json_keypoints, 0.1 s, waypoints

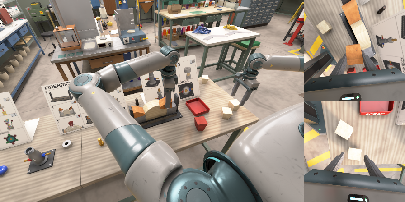R 442 -433 84, 0 0 -100, 97 -24 0, 80. L 528 32 181, -1 0 -100, 93 -36 -1, 56. Base. Camera 51 313 693, 68 -28 -68, -41 -91 -4
{"right": {"points": [442.3, -433.6, 204.1, 393.9, -421.3, 84.1, 490.7, -445.1, 84.0]}, "left": {"points": [528.8, 32.6, 300.5, 562.9, 18.6, 180.2, 492.4, 46.1, 180.8]}, "base": [0.0, 0.0, 0.000]}

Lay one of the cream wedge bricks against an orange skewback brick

{"right": {"points": [442.3, -434.7, 204.7, 394.0, -422.2, 84.8, 490.8, -445.7, 84.7]}, "left": {"points": [572.0, -10.6, 289.5, 604.4, -16.1, 169.5, 539.8, -4.4, 169.5]}, "base": [0.5, -0.7, 0.000]}
